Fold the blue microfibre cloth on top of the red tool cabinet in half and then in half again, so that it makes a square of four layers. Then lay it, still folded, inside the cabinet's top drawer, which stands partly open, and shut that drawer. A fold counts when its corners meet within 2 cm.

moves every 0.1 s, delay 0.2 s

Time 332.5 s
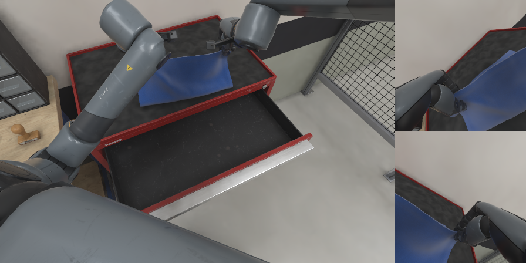C558 R519603387496595530488469594000t515540624i524551625m506551626r487548621e577526288 L461608369500600500530500404000t516463624i524450625m506450625r487453621e420610288

R490523523508498501500 L495519508501498500500
R490524523508498501500 L494519511501498500500
R491525522508497502500 L494520514500498500500
R492526521508497502500 L494520515500498500500
R493525520507498501500 L494519515
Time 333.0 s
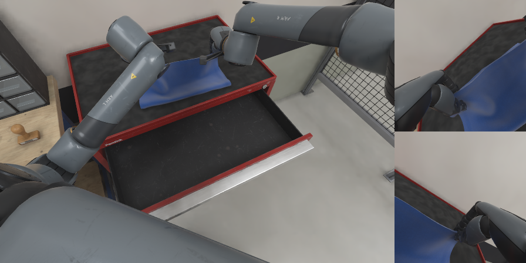C558 R513616400492591542484457589000t516540624i524551625m506551626r487548621e567541293 L458618374500600500533500406000t516463624i524450625m506450625r487453621e419611285

R494522517506498501500 L495516513500499500500
R495517513505498501500 L496513511
R496513510504499500500 L497509508501499500500
R498507506 L498505504
hold
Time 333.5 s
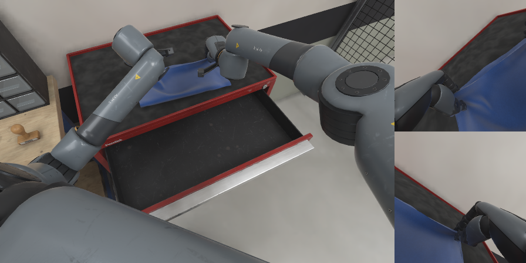C558 R510628409488586550481448584000t516540624i524551625m506551626r487548621e555558294 L455627382500600500535500406000t516463624i524450625m506450625r487453621e420611286

R501499501501500500500
hold
hold
R500500500
hold
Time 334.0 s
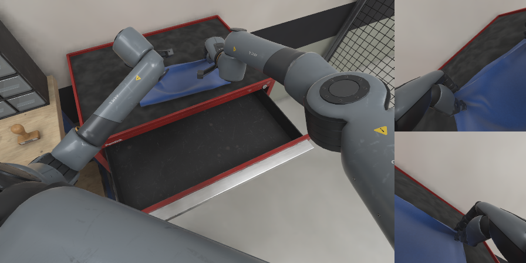C558 R510629410489585552481447583000t516540624i524551625m506551626r487548621e551562293 L455628382500600501535501406000t516463624i524450625m506450625r487453621e420611286

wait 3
Rt506535482i498479490m500488493r500501501 Lt506464483i498519491m500509495r500498500
Rt504519491i499492496m500498496r499508501 Lt503484493i500503498m500496499r499488501
Rt502496498i501509499m500510498r498517502 Lt501509499i502482501m500478502r498478501
Rt501486500i501515500m500513500r499514500 Lt501521500i502474500m500475500r498474501
Rt501484500i502516499m500515499r499508499 Lt501525500i502474499m500479499r499484499
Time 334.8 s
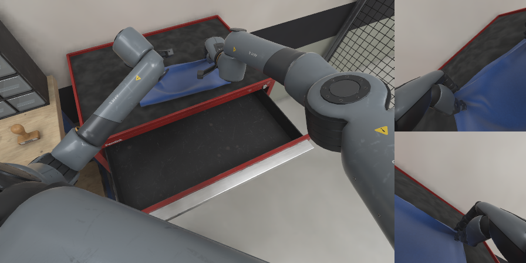C558 R510629410489585552481447583000t516540624i524552625m506552626r487550621e551562293 L455628382500600501535501406000t516463624i524449625m506449625r487449621e420611285

Ri501511500m500510500r499506499 Lt500516500i501485499r499491499
Rt500494500i500503500m500504500 Li500496499r500496499
Lt501500500m500499500
Rm500499500 Lt500499500i500501500
Rt500497501i500499500
